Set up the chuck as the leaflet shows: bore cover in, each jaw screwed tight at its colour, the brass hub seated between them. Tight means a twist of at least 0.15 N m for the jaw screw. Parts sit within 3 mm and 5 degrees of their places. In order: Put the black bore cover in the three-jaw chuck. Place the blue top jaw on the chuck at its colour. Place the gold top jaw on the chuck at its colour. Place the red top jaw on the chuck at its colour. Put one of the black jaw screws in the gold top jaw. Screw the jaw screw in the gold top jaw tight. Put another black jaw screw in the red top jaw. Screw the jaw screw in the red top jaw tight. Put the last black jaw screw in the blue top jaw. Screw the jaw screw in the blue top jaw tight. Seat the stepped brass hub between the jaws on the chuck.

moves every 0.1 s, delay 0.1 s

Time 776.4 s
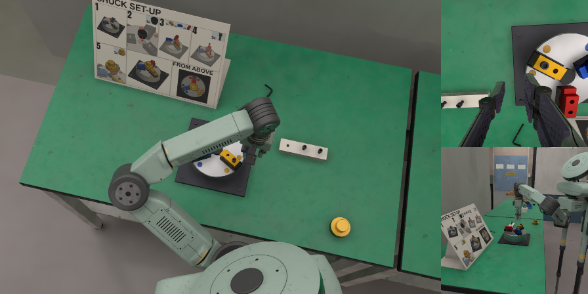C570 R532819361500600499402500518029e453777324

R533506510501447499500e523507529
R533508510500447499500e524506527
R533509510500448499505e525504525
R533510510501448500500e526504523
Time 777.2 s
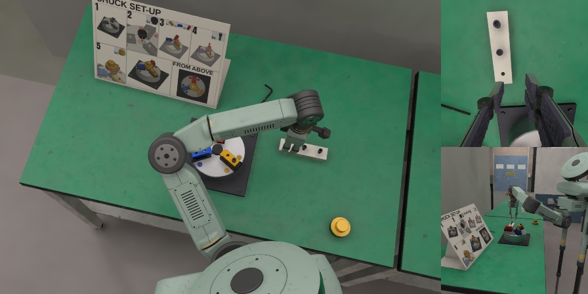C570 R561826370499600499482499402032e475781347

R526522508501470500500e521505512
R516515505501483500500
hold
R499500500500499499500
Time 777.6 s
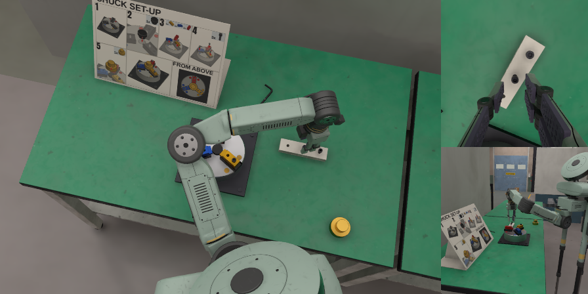C570 R572834373499600500529500404032e485784353

hold
R500501500
R500506500
R500511500
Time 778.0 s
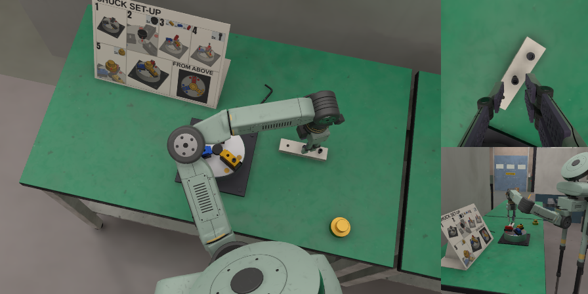C570 R572834373500600500530500405032e485784353

R500512500
R500510500
R500508500
R500506500
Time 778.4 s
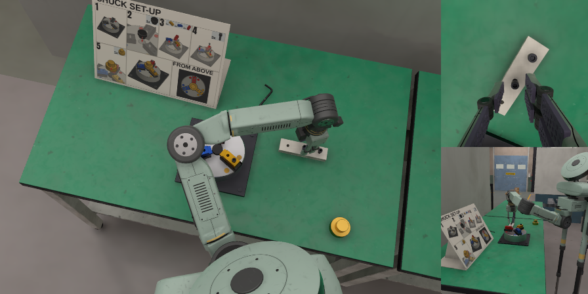C570 R572838373500600500530500405032e484786354

R500504500
hold
hold
R500499500500500500468
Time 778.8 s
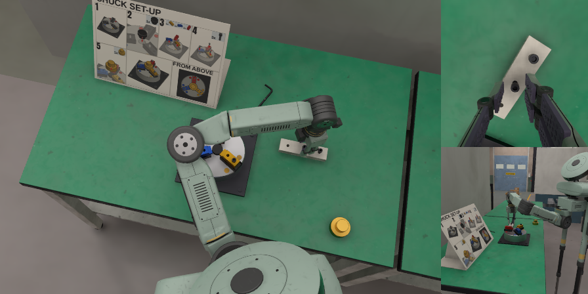C570 R572840373500600500530500405032e484786354

hold
R500500500
hold
hold
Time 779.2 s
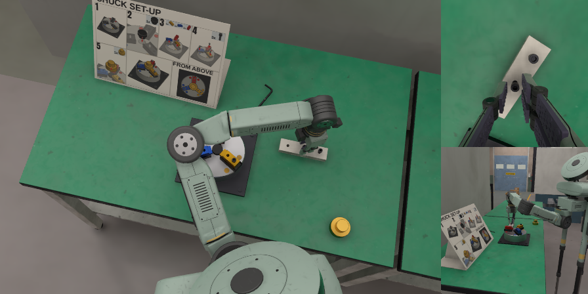C570 R572840373500600500530500405017e484786354

hold
hold
hold
R500499500
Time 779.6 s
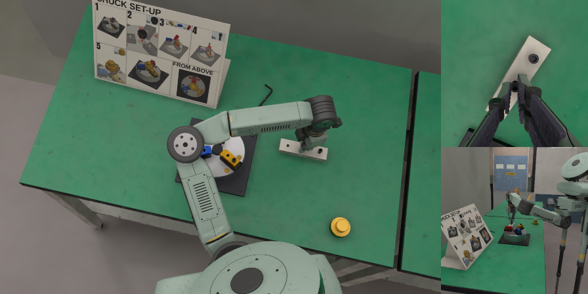C570 R572840373500600500530500405009e484786354

R500492500
R500484500
R500479500
R500478500
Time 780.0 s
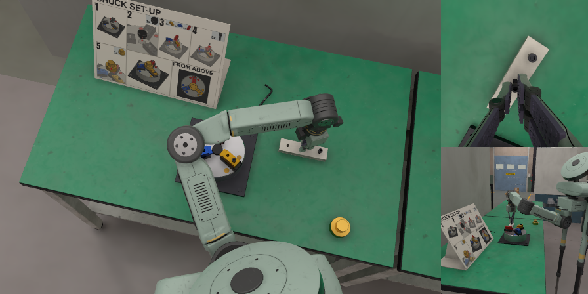C570 R572837373500600500530500405008e484785353

R500479500
R500481500
R500490500
R500497500
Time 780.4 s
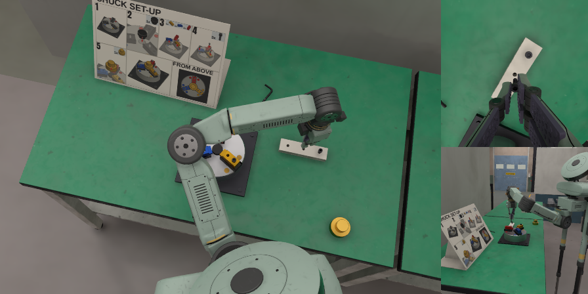C570 R572828373500600500530500405008e485781352

hold
hold
R485492502501480500500e488504497
R469485505501459500500e476498488
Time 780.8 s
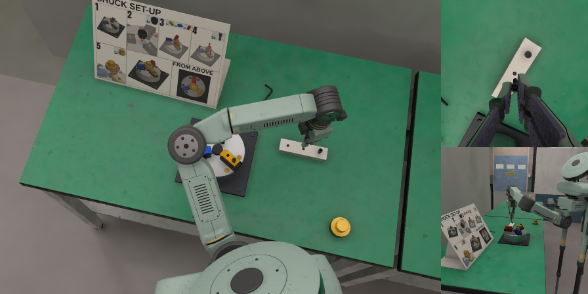C570 R572827373500600500532500405008e485781352

R460481507500448500500e470490480
R459480506499445500500e473491480
R459479506499444500500e474489477
R460480506499445500500e477494480
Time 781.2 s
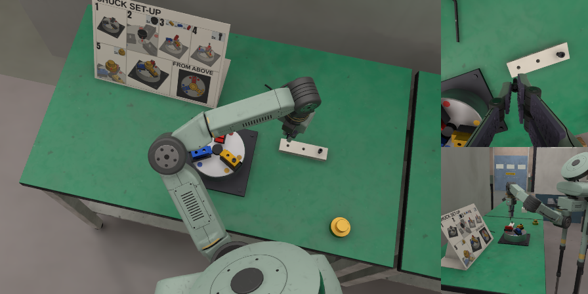C570 R555818376501600500590499456008e474779345

R460481507500445501500e479492479
R460484507500444501500e479494479
R459487506499444500500e480494478
R460492506499445500500e481494477
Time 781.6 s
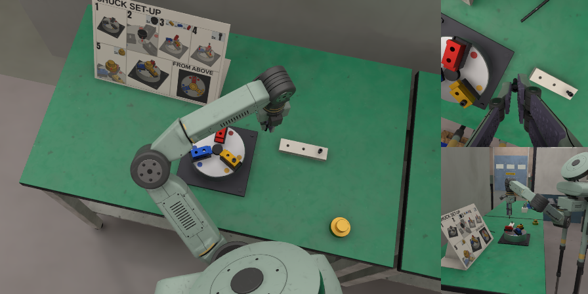C570 R538811379501600501594499535008e464776335

R459495507500444501500e481498479
R459497507500444501500e483496477
R460500507500445500500e483502480
R462503506500446500500e485501481
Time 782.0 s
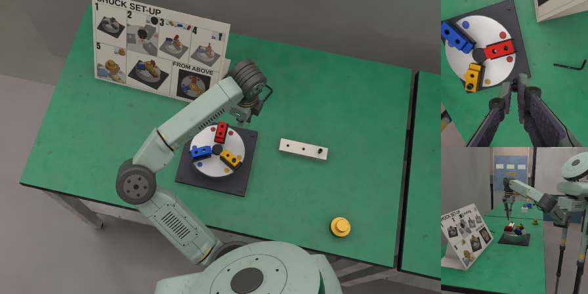C570 R520809382500600500538500593008e456774326

R470513505499451500500e488498481
R479520503499459501500e492495483
R490515501500477501500
hold
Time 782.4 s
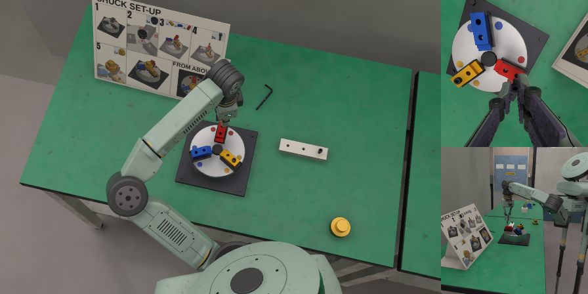C570 R508815383500600500473500596008e450774318

hold
R501500500500500500500
hold
R500500500
hold
R500500501500495500500
